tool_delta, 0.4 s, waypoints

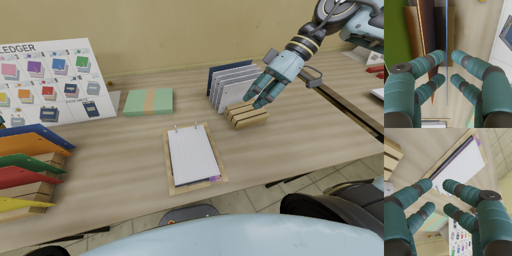R 174 252 280, -48 84 -24, -34 -44 -83, 12, tips 18 -27 132, 19 1 127, -19 1 127, -19 -27 131. L -543 265 208, 0 100 0, -21 0 98, 6, tips 19 12 131, 19 -11 131, -19 -11 131, -19 11 131. Base. Camera 445, 0 80 59, 100 0 0

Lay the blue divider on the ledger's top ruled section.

R485444464532520453501t500500500i500500500m500500500r500501500 Lt500500500i500500500m500500500r500500500 B500500500
